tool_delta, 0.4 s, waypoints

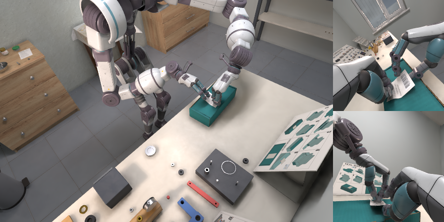R 130 806 759, 62 60 -50, 7 -68 -73, 19, tips 21 37 153, 30 76 155, 6 76 154. L 191 817 723, -9 99 -10, 65 13 75, 0, tips 20 -55 151, 29 -65 155, 6 -62 152. Base. Camera 907, -8 77 63, 99 10 0

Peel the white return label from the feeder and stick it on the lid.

R499496492500500500505t500497499i500501500m500502500 L500502509t505471486i500524489m501507496 B500500500
